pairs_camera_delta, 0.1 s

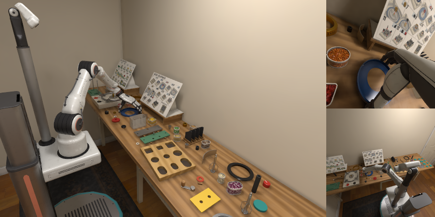R -301 27 1680, 0 91 42, 100 -4 8, 136, tips 23 -32 167, 35 149 174, 3 149 174, -18 163 164, -39 158 138. Base. Camera 748, 5 -91 -41

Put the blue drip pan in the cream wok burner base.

position x=+0 y=+1 z=+0 rotation rx=+0.0 ry=+0.0 rz=+0.1 thumb thumb_x=-2 thumb_y=+3 thumb_z=+0 index index_x=+0 index_y=-12 index_z=+3 middle middle_x=-1 middle_y=-14 middle_z=+1 ring ring_x=+0 ring_y=+0 ring_z=+0 little little_x=+0 little_y=+2 little_z=-1
